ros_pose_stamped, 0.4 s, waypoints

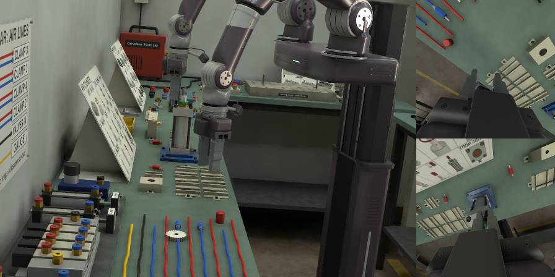R 463 -146 197, 0 -1 -100, -37 -93 0, 12. L 473 339 111, 0 0 -100, 34 -94 0, 39. Base. Camera 930 1868 543, -27 -93 -22, -96 26 9
right_pose: {position: {x: 0.4625, y: -0.1464, z: 0.1970}, orientation: {x: 0.982, y: -0.191, z: 0.002, w: 0.002}}
right_gripper: {position: 0.0123}
left_pose: {position: {x: 0.4726, y: 0.3387, z: 0.1110}, orientation: {x: 0.985, y: 0.173, z: 0.000, w: 0.002}}
left_gripper: {position: 0.0387}
base: {forward: 0.0000, left: 0.0000, turn_left: 0.000}

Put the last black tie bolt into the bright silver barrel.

right_pose: {position: {x: 0.4642, y: -0.1478, z: 0.1841}, orientation: {x: 0.982, y: -0.191, z: 0.002, w: 0.000}}
right_gripper: {position: 0.0000}
left_pose: {position: {x: 0.4731, y: 0.3382, z: 0.1109}, orientation: {x: 0.985, y: 0.173, z: 0.000, w: 0.001}}
base: {forward: -0.0003, left: -0.0008, turn_left: 0.000}
